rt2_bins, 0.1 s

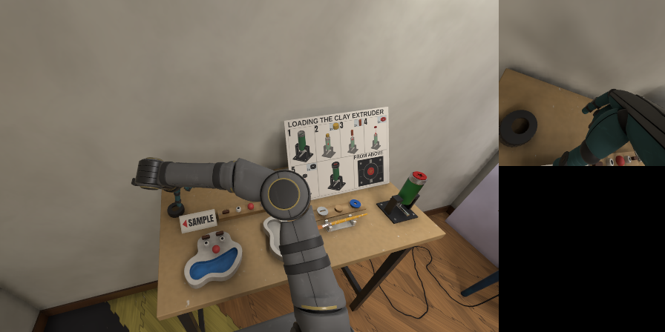R 550 199 102, 2 0 -100, 81 -59 2, 51, tips 12 -4 105, 12 83 105, 5 37 62. Base. Camera 22 137 637, 74 -20 -64, -27 -96 0

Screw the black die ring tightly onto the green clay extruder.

0 129 130 120 127 129 129 96 128 128 128 128 128 128 128 128 128 128 128 128
